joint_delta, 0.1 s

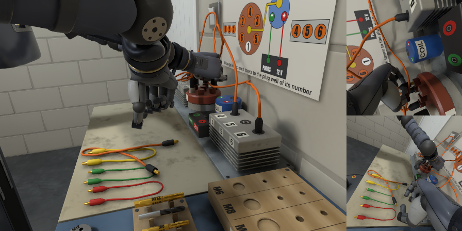R joints 71 83 -85 111 118 -58 -52, 391 -307 145, -16 6 -98, 34 94 0, 12, tips 17 28 106, 17 66 108, 7 43 74, -10 40 66, -21 39 60. L joints 64 0 -86 73 -3 -85 22, 652 -13 139, 50 71 -50, -82 58 0, 3, tips 17 -33 108, 19 -57 110, 7 -45 63, -10 -43 56, -22 -42 51. Torso joints 785. Base. Camera 372 -721 321, 18 91 -37, 98 -21 -6

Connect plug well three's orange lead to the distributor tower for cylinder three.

R500499500498501499499501t500500500i500500500m500500500r500501500l500500500 L497498498496499502503497t503474482i505524481m500501500r500500500l500500500 B500500500
